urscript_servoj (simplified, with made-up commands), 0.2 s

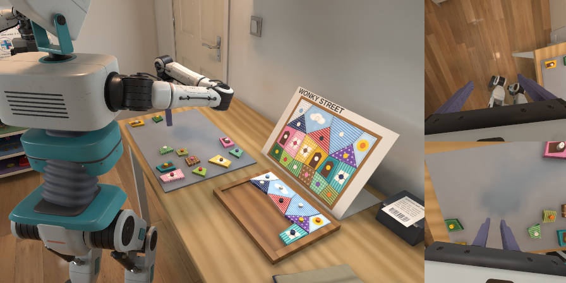R joints 66 46 -64 112 -103 104 130, 419 -206 847, -1 -1 -100, -94 -35 1, 30. L joints 117 66 -84 121 -64 109 -89, 332 280 1045, 0 1 -100, 50 -87 0, 128. Torso joints 305. Base. Camera -713 -571 1451, 85 13 -52, 15 -99 0
right: servoj([1.1468, 0.8024, -1.1248, 1.9587, -1.7906, 1.8071, 2.2769])
right: rq_move(196)
left: servoj([2.0381, 1.1435, -1.4676, 2.1206, -1.1151, 1.9088, -1.5513])
left: rq_move(0)
set_torso([0.305])
set_base([0.000, 0.000, 0.0000])

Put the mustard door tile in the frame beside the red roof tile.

right: servoj([1.2114, 0.6537, -1.2000, 1.8609, -1.8033, 1.7840, 2.2526])
left: servoj([2.0353, 1.1467, -1.4686, 2.1227, -1.1170, 1.9057, -1.5532])
set_torso([0.306])
set_base([0.000, 0.000, -0.0003])
